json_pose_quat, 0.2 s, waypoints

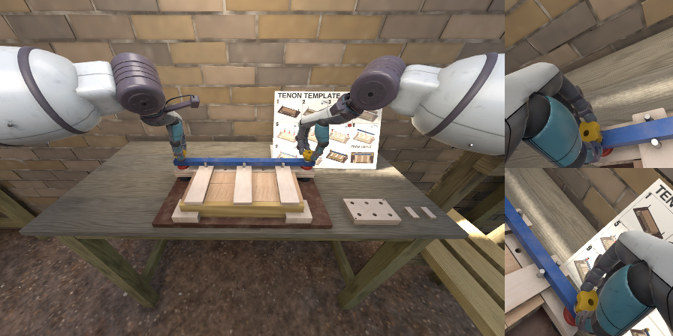R 762 -98 129, -1 0 -100, 82 58 0, 24, tips 21 34 153, 30 79 155, 5 77 154. L 700 323 129, -1 1 -100, -90 -44 0, 25, tips 22 -36 153, 31 -80 155, 5 -81 154. Camera 264 13 420, 79 12 -60, 15 -99 0
{"right": {"position": [0.762, -0.098, 0.129], "rotation": [0.003, -0.459, -0.888, 0.000], "gripper": 0.024, "thumb": [0.021, 0.034, 0.153], "index": [0.030, 0.079, 0.155], "middle": [0.005, 0.077, 0.154]}, "left": {"position": [0.700, 0.323, 0.129], "rotation": [0.002, -0.850, 0.527, 0.006], "gripper": 0.025, "thumb": [0.022, -0.036, 0.153], "index": [0.031, -0.080, 0.155], "middle": [0.005, -0.081, 0.154]}}

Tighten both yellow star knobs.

{"right": {"position": [0.763, -0.097, 0.127], "rotation": [0.000, -0.607, -0.795, 0.003], "gripper": 0.009, "thumb": [0.023, 0.054, 0.147], "index": [0.029, 0.064, 0.150], "middle": [0.006, 0.072, 0.152]}, "left": {"position": [0.700, 0.324, 0.127], "rotation": [0.000, -0.745, 0.667, 0.003], "gripper": 0.010, "thumb": [0.023, -0.055, 0.147], "index": [0.030, -0.066, 0.151], "middle": [0.006, -0.075, 0.152]}}
